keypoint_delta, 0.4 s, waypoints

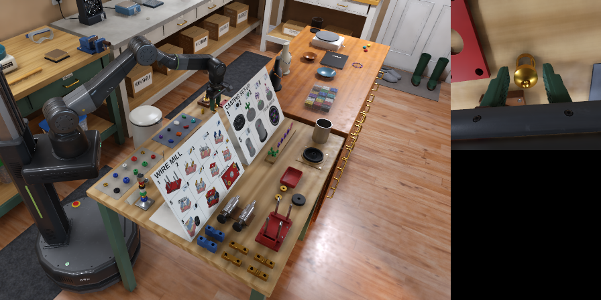R -4 1023 1477, 0 100 0, -54 0 -84, 42. Base. Camera 1064, 3 67 74, 100 -5 0

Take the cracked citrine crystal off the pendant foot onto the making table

R499479502499500497504501504 B500500500
